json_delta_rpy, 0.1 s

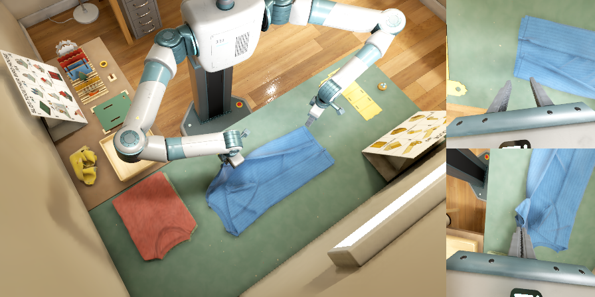R 500 -194 217, -7 -1 -100, 98 19 -7, 3. L 466 270 162, 0 0 -100, 47 -88 0, 51. Base. Camera 859 -393 1452, -32 16 -94, 43 91 1

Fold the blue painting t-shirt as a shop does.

{"right": {"position": {"x": 1.2, "y": -0.1, "z": -0.4}}}
